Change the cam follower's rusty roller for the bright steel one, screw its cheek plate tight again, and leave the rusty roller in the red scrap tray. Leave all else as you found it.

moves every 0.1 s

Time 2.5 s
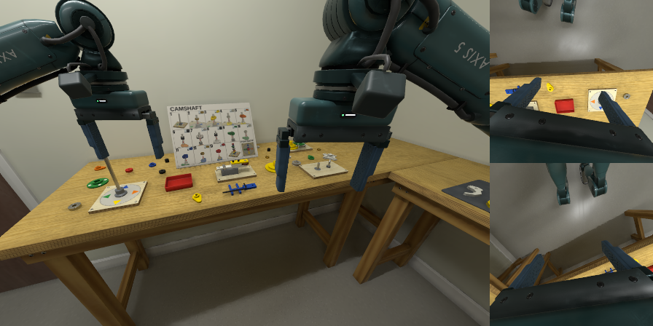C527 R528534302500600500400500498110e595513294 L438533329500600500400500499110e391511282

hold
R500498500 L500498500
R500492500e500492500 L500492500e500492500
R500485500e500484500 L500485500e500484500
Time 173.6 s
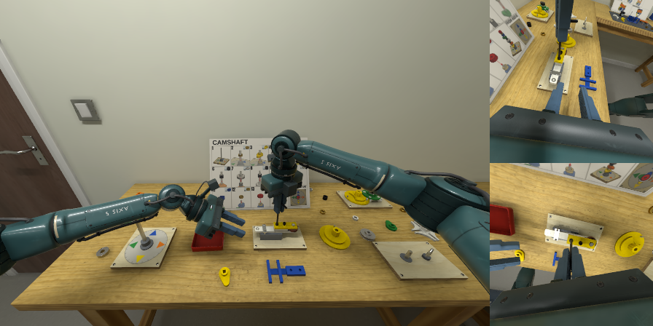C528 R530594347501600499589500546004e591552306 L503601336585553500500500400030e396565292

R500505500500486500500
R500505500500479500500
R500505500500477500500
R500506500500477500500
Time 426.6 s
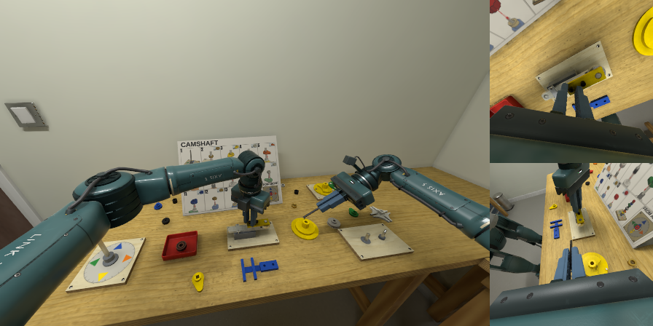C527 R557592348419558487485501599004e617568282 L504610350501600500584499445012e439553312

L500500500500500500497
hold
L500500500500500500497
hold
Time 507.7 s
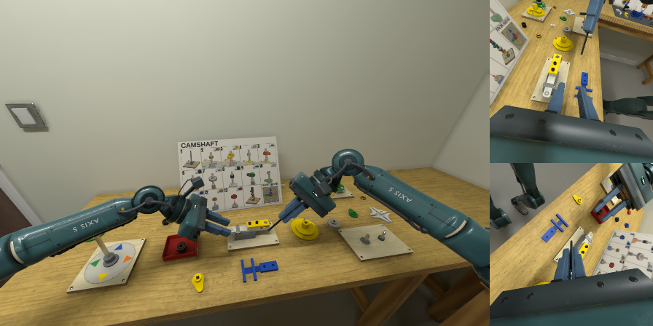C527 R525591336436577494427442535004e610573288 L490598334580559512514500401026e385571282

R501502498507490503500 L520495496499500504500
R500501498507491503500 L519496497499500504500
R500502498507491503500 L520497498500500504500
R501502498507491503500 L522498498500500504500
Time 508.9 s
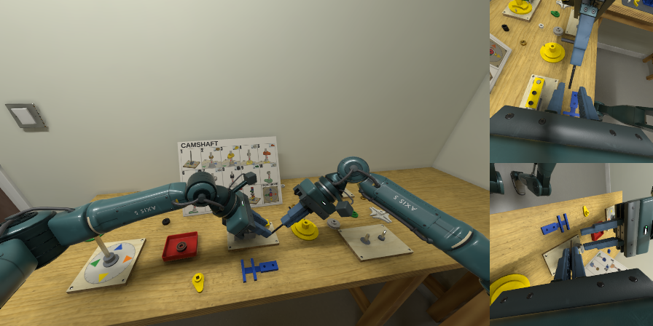C527 R527593333430571490430430490004e611577284 L516595332570570510514500401026e406567301

R501500500501499501500 L502500500
hold
hold
L504503501500499500496
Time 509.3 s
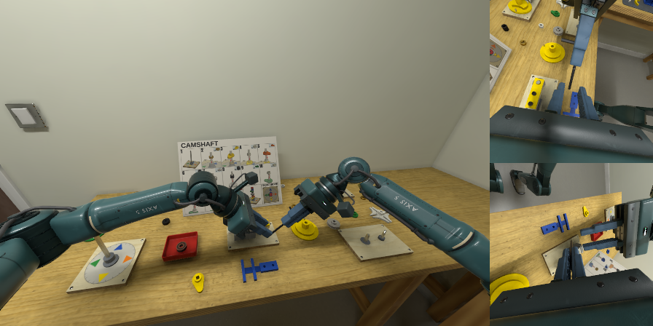C527 R527593333430571490430429489004e611577284 L516596332570570510515500401026e407567301

L508507502
L510509502499499500496e508501504
L510510502
L509509502
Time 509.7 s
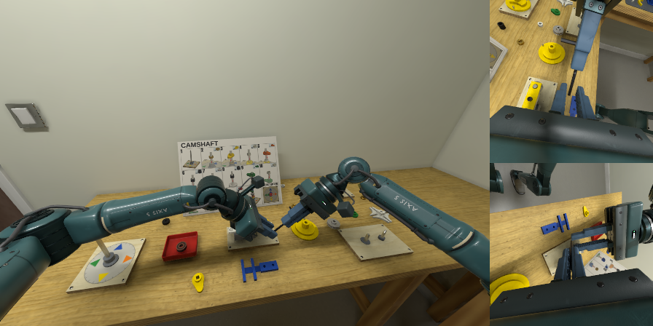C527 R527593333430571490430429489004e611577284 L520600333570571510516499401018e410568303

L507508501
L505504500
hold
hold
hold
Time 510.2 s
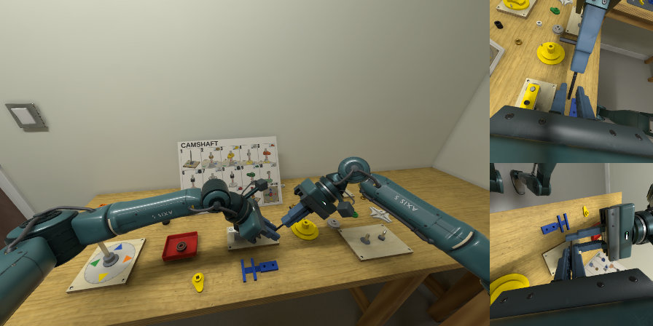C527 R527593334430571490430429489004e611577284 L522601333570571511516499401018e412569303

L500500500500499500495
hold
L500500500500500500495
hold
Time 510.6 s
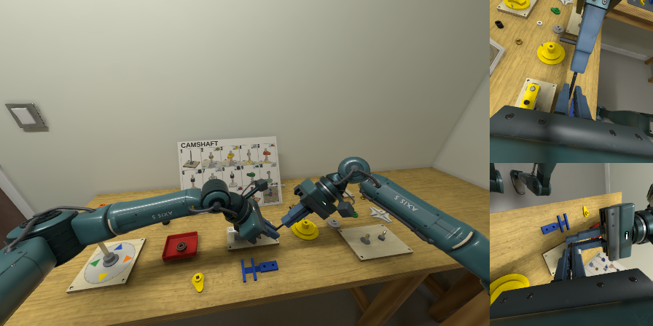C527 R527593334430571490430429489004e611577284 L522601333570571511516499401010e412569303

L499500500500500500497
hold
L500500500500500500497
hold
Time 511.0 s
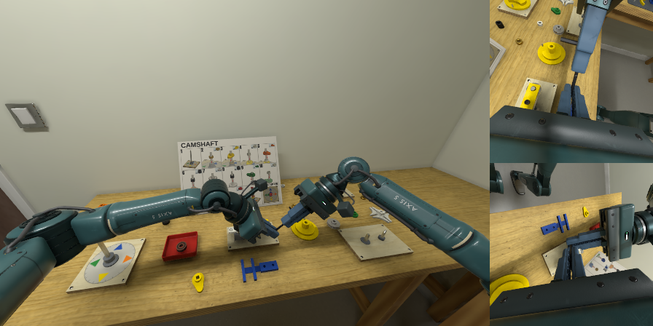C527 R527593333430571489430429489004e611577284 L522601333570571511516499401004e412569303

hold
L500499499500500500505
hold
hold
L500500500
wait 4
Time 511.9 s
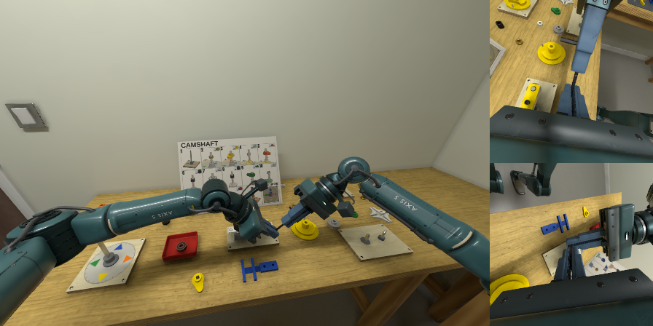C527 R527592333430571489430429489004e611577284 L522601333570571511517499401005e412569303

R500500500500500500536
hold
hold
hold
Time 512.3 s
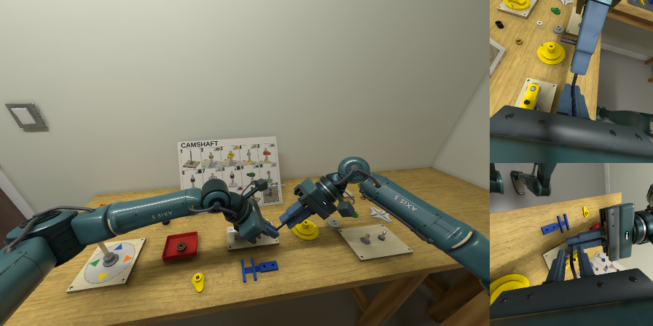C527 R527592333430571489430429489026e611577284 L522601333570571511516499401005e412569303

hold
hold
hold
hold
R505495501
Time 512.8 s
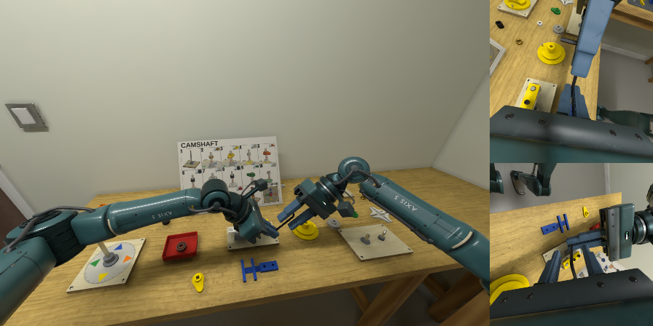C527 R527592333430571489430429489040e611577284 L522601333570571511516499401005e412569303

R511490501
R514486501
R515484501
R517483503
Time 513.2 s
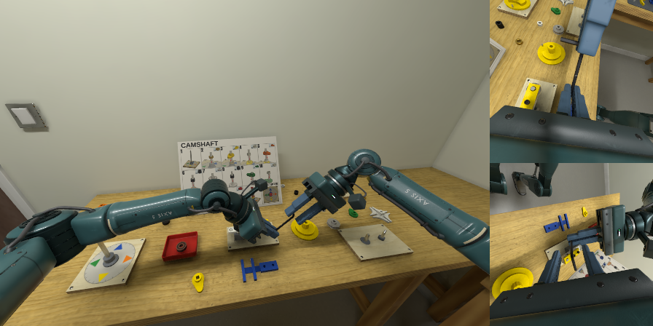C527 R532587334430571489430429489040e613574283 L522601333570571511516499401005e412569303

R518483503500500499500
R518482503500501497500
R519480502500501496540
R520480501499502493540 L497500498500500503500
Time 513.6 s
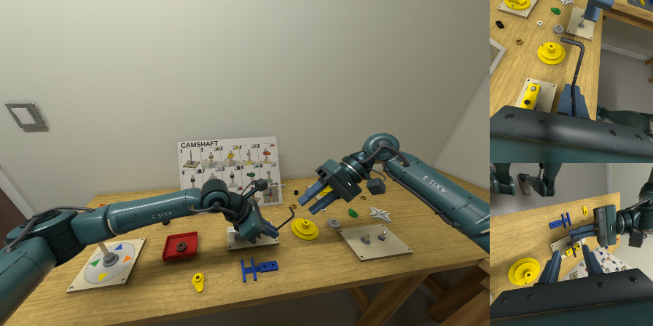C527 R541578335432573490428432490042e616569283 L522601333570571511517499401005e412569303

R520481498499503491540 L493501496499500506500
R519481495499503490540 L491502494499501507500
R519481492499503490540 L490503493498501508500
R517481491499503491540 L488503493498500510500
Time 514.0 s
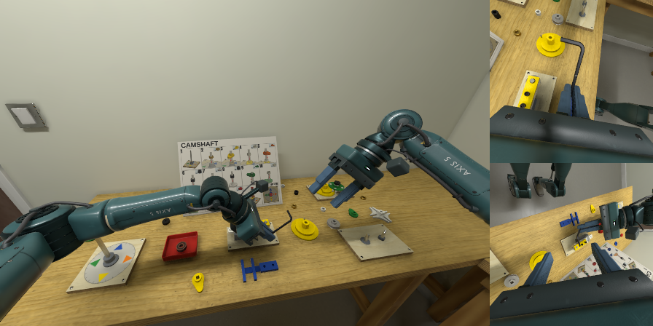C527 R549570333443582492418443495078e617562283 L518602331562578509516499401005e412566304

R516481490500502491532 L487504492498500510500
R515482490500502492500e504483498 L487504492499501511500
R514484491499502493500e506482495 L486505492498501511500
R513486491499502493500e505480496 L486506491498500512500
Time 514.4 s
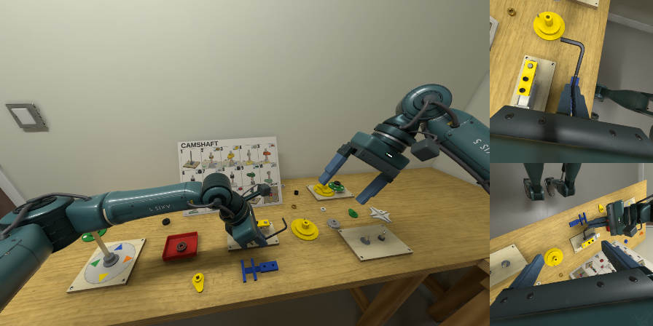C527 R555558326454588493412453498110e618551279 L511600324549587507515499401005e411557302

R511488492499502494500e504483496 L486507490498500512500
R505493496e502490498 L486507490498501512500
R502498499500500499500 L485508491498501513500
L484509491498500513500
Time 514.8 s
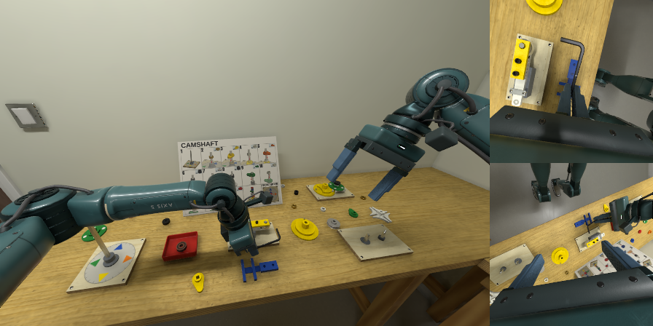C527 R559559327459591494409458500110e621550281 L506607323532595504515499401005e415557306

R500500500 L483510490498500512500
L484511489498500512500
L485512490498500512500
L488513492498500511500
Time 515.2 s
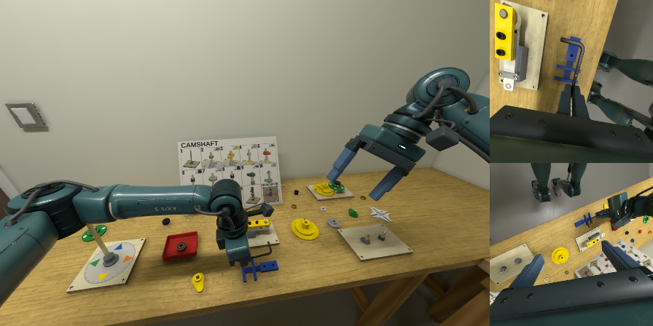C527 R559559327459591494409459500110e621550281 L499612318514599501515499401005e417556307

L490515494499500510500
L493515496499500508500
L496515498499500506500
L498517499
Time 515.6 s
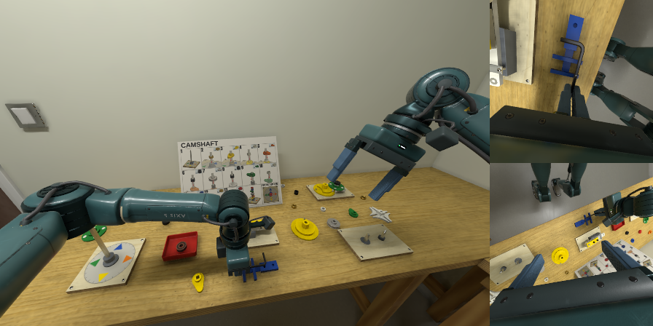C527 R559559327459591494409459500110e621550281 L495619316501600499515499401005e420557308

L500517500
L501511500500500500500
hold
L500500500
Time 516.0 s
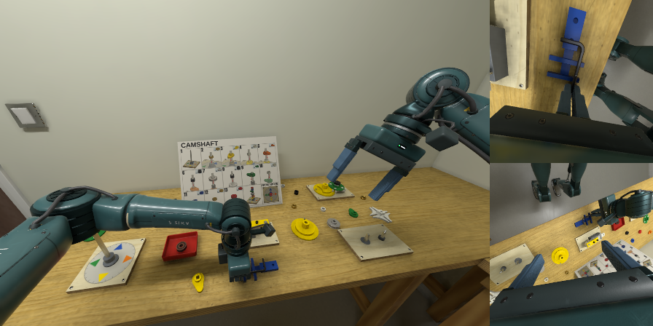C527 R559559327459591494409459500110e621550281 L495623316500600499515499401005e421559308

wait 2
L500500500
L500501500
L500502500
L500502500
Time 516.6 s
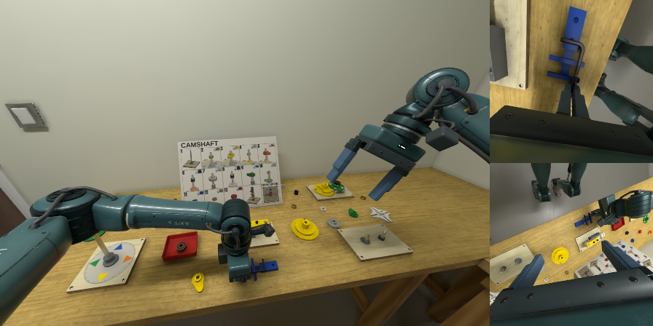C527 R559559327459591494409459500110e621550281 L495624316500600499515499401005e421559308

L500502500
L499502501
L499503500
L499503500
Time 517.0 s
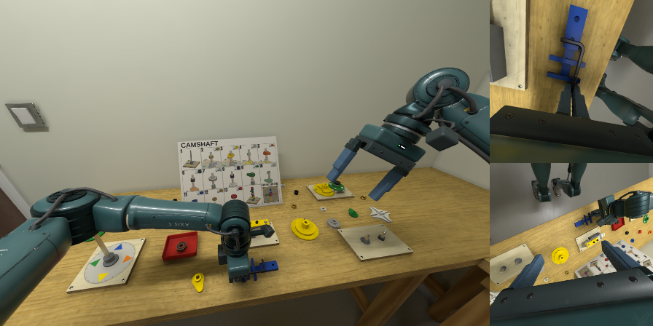C527 R559559327459591494409459500110e621550281 L495625316500600499515499401005e421560308

L500503500
hold
L500502501
hold
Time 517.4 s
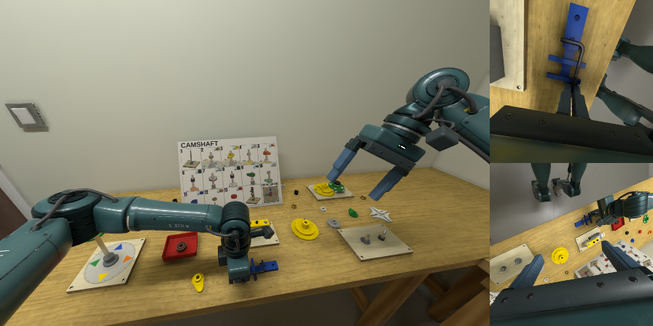C527 R559559327459591494409459500110e621550281 L495626317500600499515499401005e421560308

hold
hold
L500500500500500500519
hold
hold
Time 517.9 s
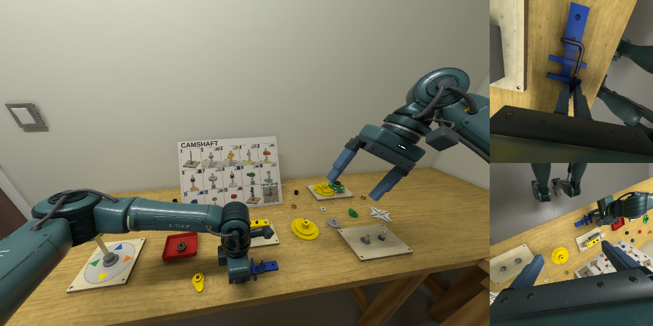C527 R559559327459591494409459500110e621550281 L495626317500600499515499401014e421561308

hold
hold
hold
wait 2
L500489500
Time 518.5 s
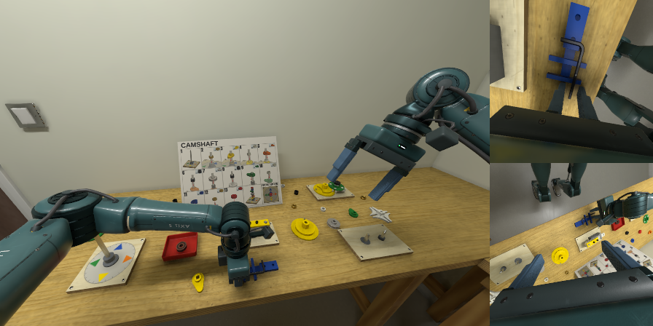C527 R559559327459591494409459500110e621550281 L495626317500600499515499401024e421561308

L500477500
L498471500500501500500
L496469498500503500540
L490466496500504500540
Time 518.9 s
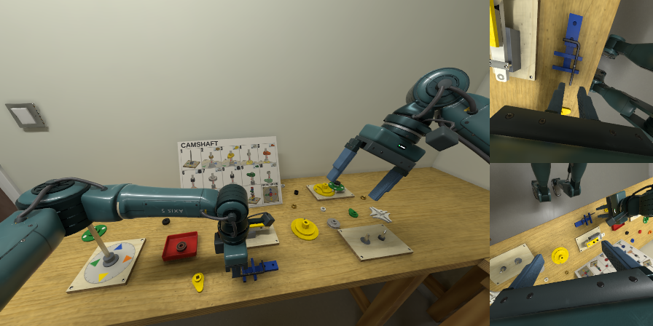C527 R559559327459591494409458500110e621550281 L494612316500600499512499401030e419555308

L484465493500505500540
L477465492500506500540e477479491
L472466491500507501540e472478488
L468466490500507501540
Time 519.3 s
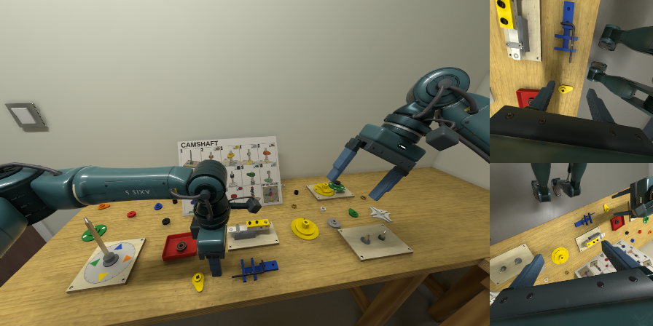C527 R559559327459591494409459500110e621550281 L483597313500600500503500400066e410545304

L466467490499507500540
L464469490499508500540
L464470490499508501500
L466471491500509501500
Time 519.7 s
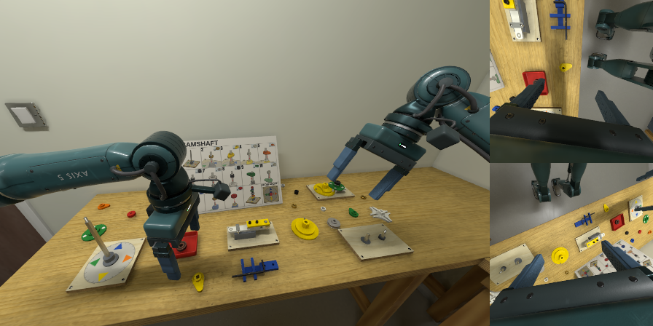C527 R559558327459591494409458500110e621550281 L467582308500600500491500400102e396539295

L466471491500509500500
L465472491499509500500
L465473491499509500500
L466475491500508501500
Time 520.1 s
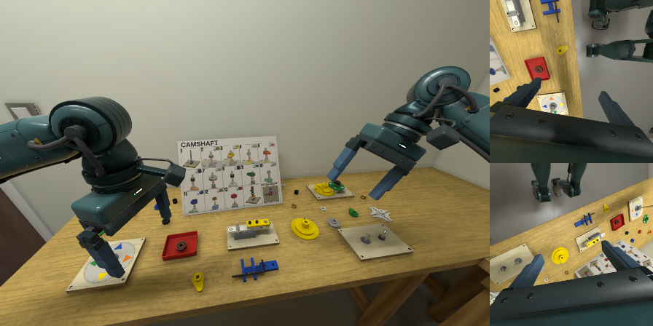C527 R559558327459591494409458500110e621550281 L452570304501600500477500403110e384537284

L467477491500507501500e480495473
L468479491499507500500e482494472
L470482492500507500500e485493472
L473485493500506501500e488496476
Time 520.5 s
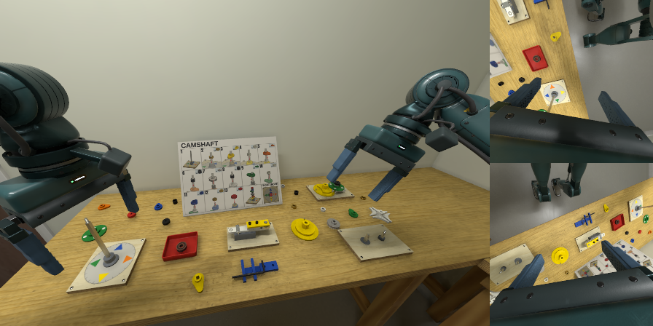C527 R559559327459591494409458500110e621550281 L438562300501600500467500406110e376535271

L478488494500505501500
L488493497
R500500500 L496498499
L500500500
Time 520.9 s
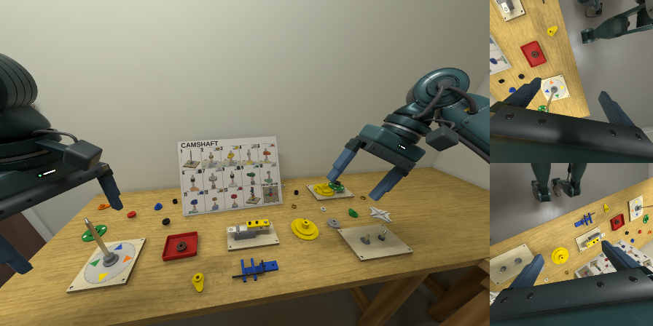C527 R559559327459591494409459500110e621550281 L434559299500600500463500407110e373535266

hold
hold
hold
hold
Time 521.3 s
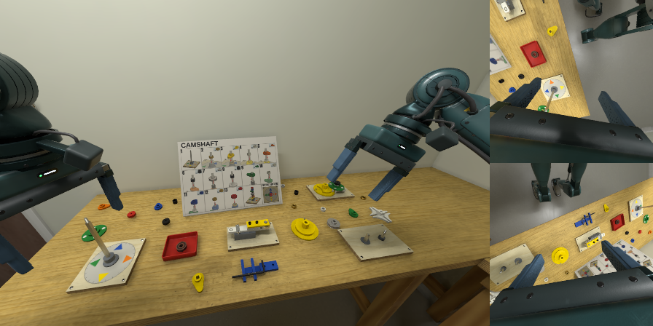C527 R559559327459591494409459500110e621550281 L434559299500600500463500407110e373535266

hold
hold
hold
hold
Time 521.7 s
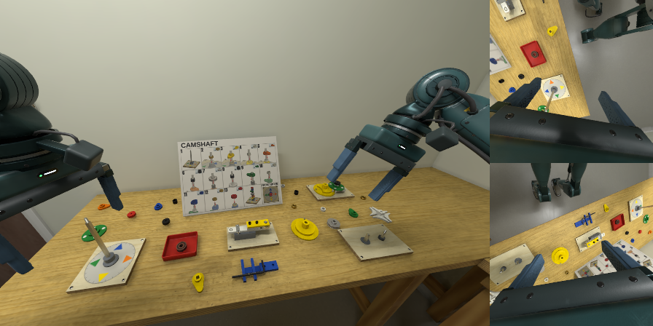C527 R559559327459591494409459500110e621550281 L434559299500600500463500407110e373535266

done
